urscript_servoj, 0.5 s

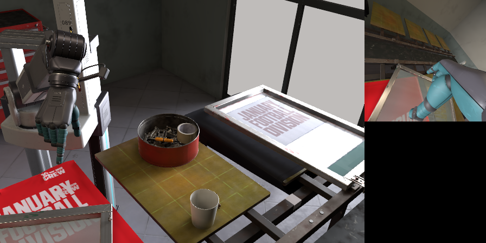R joints -41 122 237 -23 -93 33, 618 412 394, 0 0 -100, 100 0 0, 65, tips 15 -10 122, 16 103 119, 6 37 89, -9 32 82, -19 33 75. Torso joints 674. Camera 1261 740 896, -84 -8 -54, -11 99 2
servoj([-0.7118, 2.1379, 0.237, -0.4051, -1.6149, 0.5842])
rq_move(77)
set_thumb([0.015, -0.010, 0.122])
set_index([0.016, 0.103, 0.119])
set_middle([0.006, 0.037, 0.089])
set_ring([-0.009, 0.032, 0.082])
set_little([-0.019, 0.033, 0.075])
set_torso([0.674])

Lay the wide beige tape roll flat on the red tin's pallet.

servoj([-0.7631, 2.1335, 0.212, -0.4066, -1.6181, 0.6156])
set_middle([0.006, 0.036, 0.087])
set_ring([-0.009, 0.031, 0.078])
set_little([-0.018, 0.032, 0.071])
